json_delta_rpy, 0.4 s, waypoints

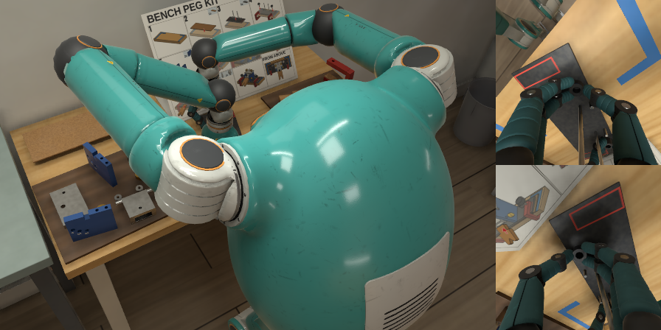R 478 -11 24, 0 0 -100, -65 -76 -1, 10, tips 0 -15 144, 12 13 146, -12 12 145. L 331 35 24, 0 0 -100, 72 69 0, 11, tips 0 14 145, 12 -14 146, -12 -13 146. Base. Camera -355 417 934, 54 -37 -75, -53 -85 3

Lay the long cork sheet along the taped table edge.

{"right": {"position": {"x": -3.9, "y": -21.4, "z": 1.0}, "rotation": {"roll": 0.1, "pitch": -0.1, "yaw": -14.3}, "grip": 0.00, "thumb": {"thumb_x": 0.0, "thumb_y": 28.7, "thumb_z": -16.7}, "index": {"index_x": 0.0, "index_y": -23.8, "index_z": -11.9}, "middle": {"middle_x": 0.0, "middle_y": -21.6, "middle_z": -10.9}}, "left": {"position": {"x": 11.3, "y": 17.0, "z": 0.0}, "rotation": {"roll": 0.3, "pitch": 0.1, "yaw": -14.4}, "grip": 0.00, "thumb": {"thumb_x": 0.0, "thumb_y": -22.1, "thumb_z": -11.1}, "index": {"index_x": 0.0, "index_y": 20.0, "index_z": -9.0}, "middle": {"middle_x": 0.0, "middle_y": 18.9, "middle_z": -9.0}}, "base": {"forward": -0.5, "left": -0.1, "turn_left": 0.0}}
